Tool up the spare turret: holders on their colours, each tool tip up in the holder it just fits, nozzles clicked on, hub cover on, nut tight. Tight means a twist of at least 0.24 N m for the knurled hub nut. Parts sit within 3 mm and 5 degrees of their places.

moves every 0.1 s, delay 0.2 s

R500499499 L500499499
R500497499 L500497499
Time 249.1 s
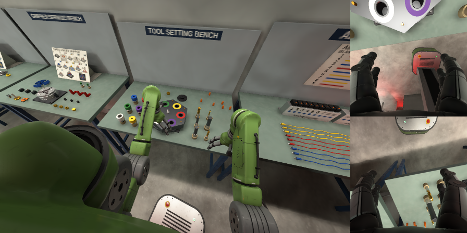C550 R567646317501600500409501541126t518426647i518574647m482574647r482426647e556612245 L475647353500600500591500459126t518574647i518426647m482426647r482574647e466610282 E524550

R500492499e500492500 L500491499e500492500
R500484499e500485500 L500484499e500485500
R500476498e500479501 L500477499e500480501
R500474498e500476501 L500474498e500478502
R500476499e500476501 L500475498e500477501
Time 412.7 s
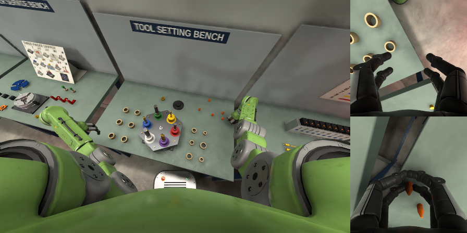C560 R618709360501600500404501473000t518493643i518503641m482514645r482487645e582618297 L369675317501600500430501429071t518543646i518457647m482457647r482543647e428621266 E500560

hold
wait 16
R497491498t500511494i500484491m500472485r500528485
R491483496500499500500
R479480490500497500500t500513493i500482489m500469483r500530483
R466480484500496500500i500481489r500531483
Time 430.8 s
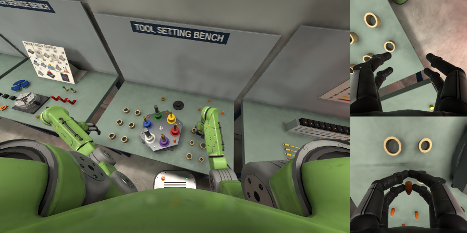C560 R545692326502600501403501525000t518495643i518505642m482513646r482486646e552637246 L369676317501600500430501429071t518543646i518457647m482457647r482543647e428621267 E500560

R461494463
R459495465
R458496467
R456495470
R455493474
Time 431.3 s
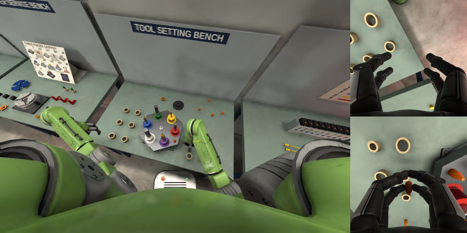C560 R526688308502600501403502525000t518495643i518505642m482513646r482486646e556637237 L369676317501600500430501429071t518543646i518457647m482457647r482543647e428621267 E500560

R452492479
R449493485
R448493491
R447493497
R447493502
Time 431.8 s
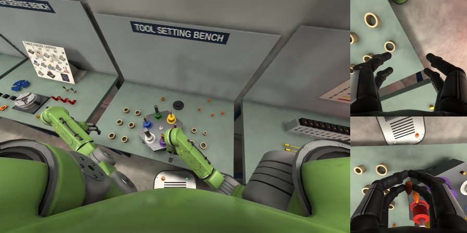C560 R500685296502600501403502525000t518495643i518505642m482513646r482486646e555637244 L369676317500600500430501429071t518543646i518457647m482457647r482543647e428621267 E500560

R450494507
R458497510
R467500510
R480507507
R492513503
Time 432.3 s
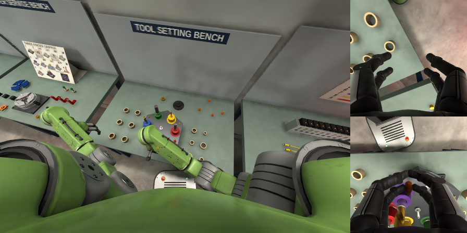C560 R472682298502600500403502525000t518495643i518505642m482513646r482486646e534635258 L369676317501600500430501429071t518543646i518456647m482457647r482543647e429621267 E500560

R499510500
hold
hold
hold
hold
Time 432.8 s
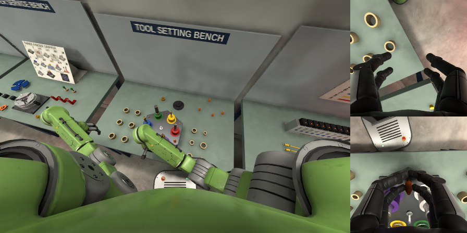C560 R468686300501600500403501525000t518495643i518505642m482513646r482486646e532636259 L369676317501600500430501429071t518543646i518457647m482457647r482543647e429621267 E500560

hold
hold
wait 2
R501502500
R501504501
R501506502
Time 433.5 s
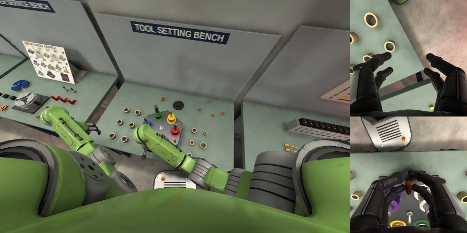C560 R468686300501600500403501525000t518495643i518505642m482513646r482486646e532636259 L369676317501600500430501429071t518543646i518457647m482457647r482543647e429621267 E500560

R501506503
R501504502
Rr500534481
hold
hold
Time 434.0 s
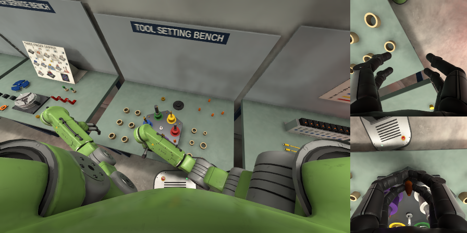C560 R468689302501600500403501525000t518495643i518505642m482513646r482486646e532637260 L369676318501600500430501429071t518543646i518457647m482457647r482543647e428621267 E500560

hold
hold
R502500499
R502497499
R501494499
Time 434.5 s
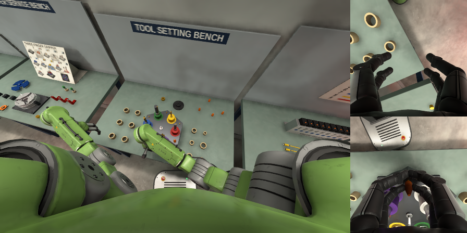C560 R468689301501600500403501525000t518495643i518505642m482513646r482486646e532637259 L369676318501600500430501429071t518543646i518457647m482457647r482543647e428621267 E500560

R500492498
R501494497
R501497498
hold
hold
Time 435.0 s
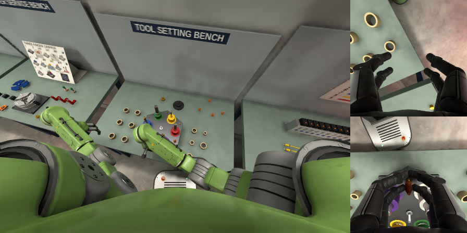C560 R468686301501600500403501525000t518495643i518505642m482513646r482486646e532636259 L369676317501600500430501429071t518543646i518457647m482457647r482543647e429621267 E500560

hold
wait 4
R502502498
R502505498
R502507499
R502506501
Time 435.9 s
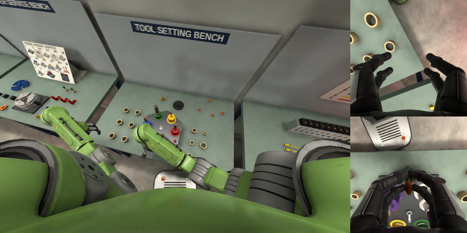C560 R468687301501600500403501525000t518495643i518505642m482513646r482486646e532636259 L369676317501600500430501429071t518543646i518457647m482457647r482543647e429621267 E500560

R501504501
hold
hold
hold
R502500500m500467481
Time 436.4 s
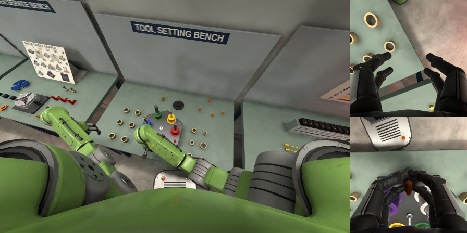C560 R468689301501600500403501525000t518495643i518505642m482513646r482489645e532637259 L369676317501600500430501429071t518543646i518457647m482457647r482543647e429621267 E500560

hold
hold
R502503499
R502507498
R501510498
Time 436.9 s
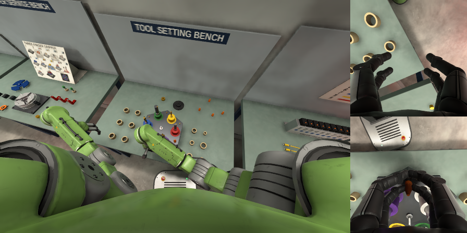C560 R468689301501600500403501525000t518495643i518505642m482512646r482488645e533637259 L369676317501600500430501429071t518543646i518457647m482457647r482543647e429621267 E500560

R502512499
hold
Rm500468482
R503505499
R503500499
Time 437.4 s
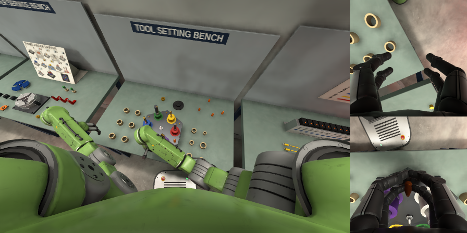C560 R467691302501600501403500525000t518495643i518505642m482512645r482487645e532637260 L369676318501600500430501429071t518543646i518457647m482457647r482543647e428621268 E500560

R503498500
hold
hold
hold
hold
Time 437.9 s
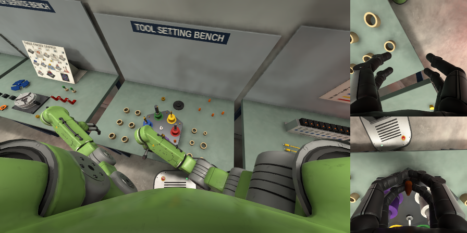C560 R468691301501600500403501525000t518495643i518505642m482513646r482487646e533637259 L369676317501600500430501429071t518543646i518457647m482457647r482543647e429621267 E500560

R501501500
R501503499
R502507499
R502511499
R502511499
hold
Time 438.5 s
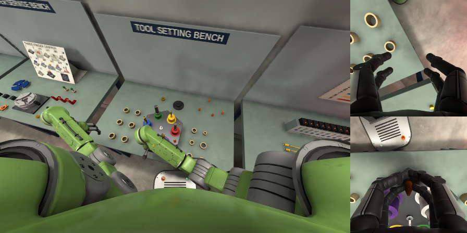C560 R468691301501600501403500525000t518495643i518505642m482513646r482486646e532637259 L369676318501600500430501429071t518543646i518457647m482457647r482543647e428621267 E500560

R503503499
R503498499
hold
R502499499
hold
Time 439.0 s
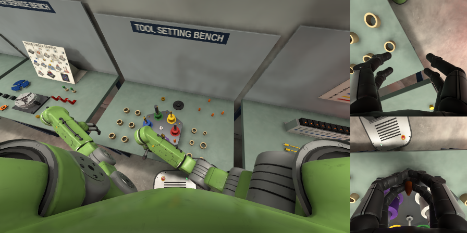C560 R468691300501600501403501525000t518495643i518505642m482513646r482486646e533637258 L369676317501600500430501429071t518543646i518457647m482457647r482543647e429621267 E500560

R502499499
hold
Rm500466480
hold
hold
R502498500
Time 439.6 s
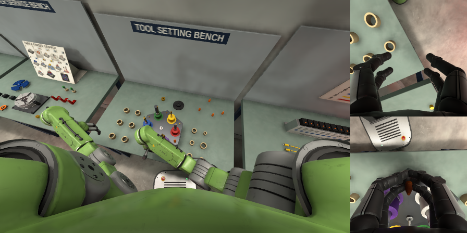C560 R468691300501600500403501525000t518495643i518505642m482513646r482486646e533637259 L369676317501600500430501429071t518543646i518457647m482457647r482543647e429621267 E500560

hold
hold
hold
hold
hold
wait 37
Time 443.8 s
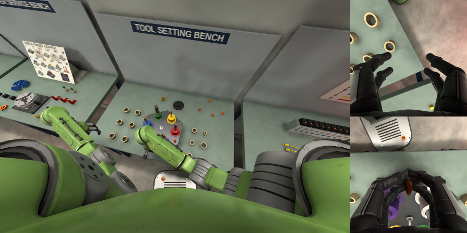C560 R468691301501600500403501525000t518495643i518505642m482513646r482486646e533637259 L369676317501600500430501429071t518543646i518457647m482457647r482543647e429621267 E500560

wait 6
R501499500t500515492i500478488m500467482r500532482
Rt500503497i500491495m500481490r500519490
Rt500486502i500512502m500503498r500498498
R502496499t500477503i500524504m500516501r500485501
R503483499t500478503i500525504m500517501r500482501
R507471497500498500500m500515501
R520468494500493500500m500506500r500493500
R534471492500489500500m500501500r500499500
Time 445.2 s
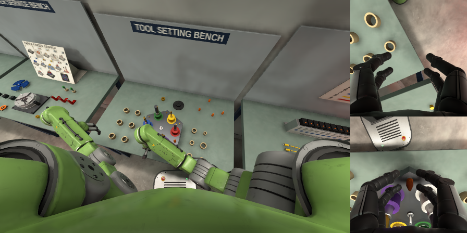C560 R470684300501600500403501524040t518471646i518528646m482529647r482471646e533636258 L369676317501600500430501429071t518543646i518457647m482457647r482543647e429621267 E500560

R546479493500486500500
R553489496500484499500
R556497502500483499500
R555502508500483499500
R552504517500483499500
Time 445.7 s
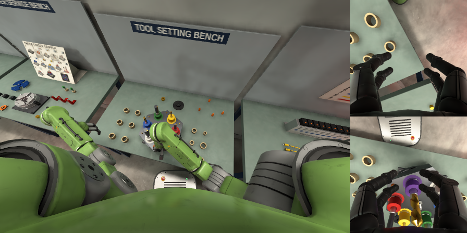C560 R490675298500600501400500501044t518470646i518530646m482530647r482470646e546635251 L369676317501600500430501429071t518543646i518456647m482457647r482543647e428621267 E500560

R549505525500483499500
R546505531500483498500
R542506535500483498500
R539508539501483499500
R536509542501482499500
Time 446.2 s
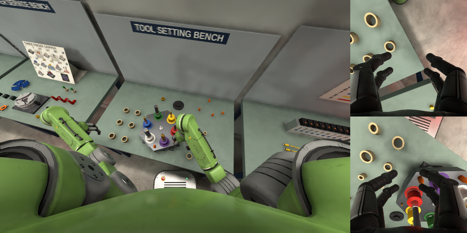C560 R518678313500600500406500466044t518470646i518530646m482530647r482470646e553633246 L369676317501600500430501429071t518543646i518457647m482457647r482543647e428621267 E500560

R533510544501482499500
R531510546501483499500
R530510548501483499500
R529509548501483500500
R529508547501483500500
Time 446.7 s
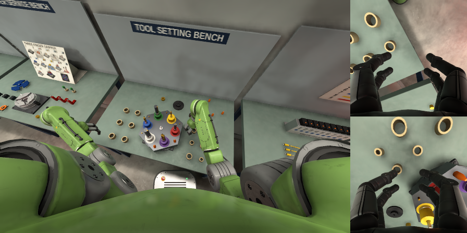C560 R535684337500600499422500438044t518470646i518530646m482530647r482470646e550632262 L369676317501600500430501429071t518543646i518457647m482457647r482543647e428621267 E500560

R530508545502483500500
R533508543502483500500
R537508541502483499500
R540508538502483499500
R542508536501483500500
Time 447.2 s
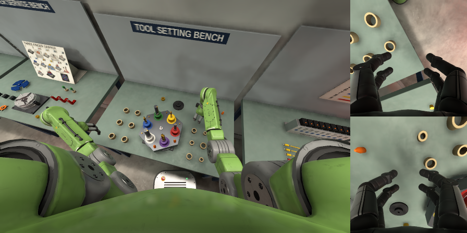C560 R552689361500600499445499416044t518470646i518530646m482530647r482470646e553626285 L369676317501600500430501429071t518543646i518457647m482457647r482543647e428621266 E500560

R544511531501484500500
R543514524502485500500
R535516515502487500500
R525515508502491500500
R514510502
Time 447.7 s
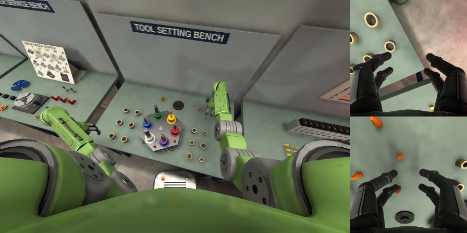C560 R573696376499600499471499404044t518470646i518530646m482530647r482470646e562618302 L369676317501600500430501429071t518543646i518456647m482457647r482543647e428621266 E500560

R505503500501499499500
hold
hold
hold
hold
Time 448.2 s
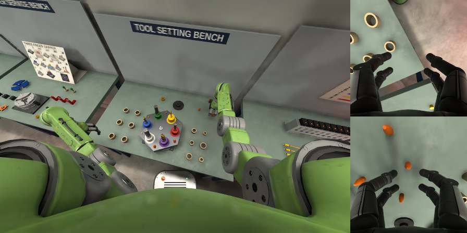C560 R577699377500600500475500403044t518470646i518530646m482530647r482470646e563617304 L369676317501600500430501429071t518543646i518457647m482457647r482543647e428621266 E500560

R501511499
R502521499
R502523499
R502519500
R501511499
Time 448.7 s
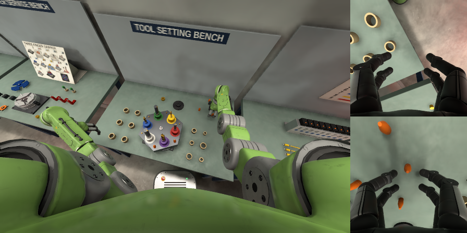C560 R577706377500600500475500403044t518470646i518530646m482530647r482470646e564616307 L369676317501600500430501429071t518543646i518457647m482457647r482543647e428621266 E500560

hold
hold
hold
hold
R500500499t500502500i500498500m500497500r500502500
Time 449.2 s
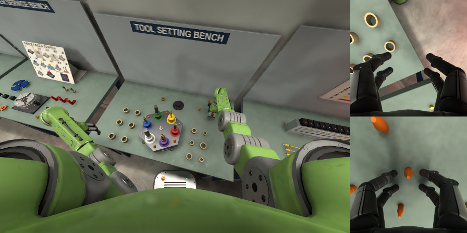C560 R577709377500600500475500403044t518470646i518530646m482530647r482470646e565615308 L369676317501600500430501429071t518543646i518457647m482457647r482543647e428621266 E500560

Rt500508500i500492500m500492500r500508500
Rt500511500i500489500m500488500r500512500
Rt500511500i500489500m500488500r500512500
Rt500511500i500489500m500488500r500512500
Rt500505500i500495500m500496500r500505500
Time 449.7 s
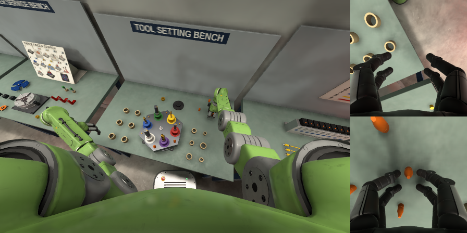C560 R577709378500600500475500403028t518479646i518522646m482522647r482478647e565614309 L369676317501600500430501429071t518543646i518457647m482457647r482543647e428621266 E500560

Rt500506498i500490497m500490497r500510497
Rt501514493i500478490m500479490r500521490
R500498499t501523488i500467482m500469482r500531482
R498490498i500468482
R493481495500499500500t500523488i500468482m500476485r500523486
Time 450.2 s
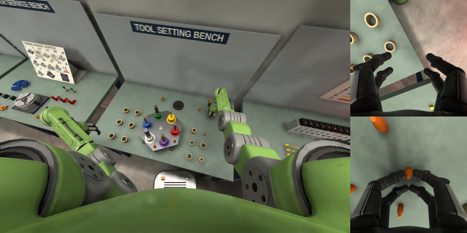C560 R577709378500600500475501403012t518486646i518515646m482506643r482494643e565614309 L369676317501600500430501429071t518543646i518457647m482457647r482543647e428621266 E500560

R483474489m500476486
R472469484500498500500i500468482
R466468481500497500500m500477486
R465468480
R465470481499498501500
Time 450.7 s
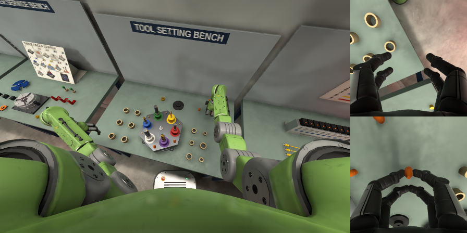C560 R566695372501600502478502402011t519487645i518514645m482505642r482495642e558622295 L369676317501600500430501429071t518543646i518457647m482457647r482543647e428621266 E500560

R466473483499497501500
R472481485e490495489 Le500501501
R479490488
R489496493499499501500
R497499497
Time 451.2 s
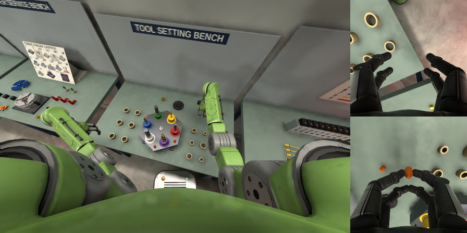C560 R551684365500600502481502402011t519487645i518514645m482505642r482495642e553624287 L369677317501600500430501429071t518543646i518457647m482457647r482543647e428622266 E500560

hold
R501500499499500500500
hold
hold
B501500501
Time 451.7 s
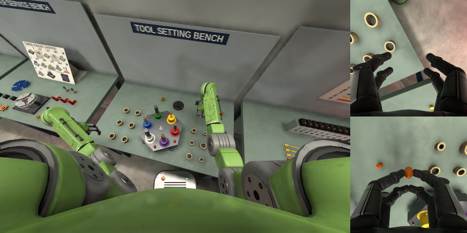C560 R549684363500600500482500402011t519487645i518514645m482505642r482495642e551624286 L369677317501600500430501429071t518543646i518457647m482457647r482543647e428622266 E500560

B506500510
B514501527
Ri501468482 B523502544
Ri501468482 B530503556
Ri501468482 B533504560
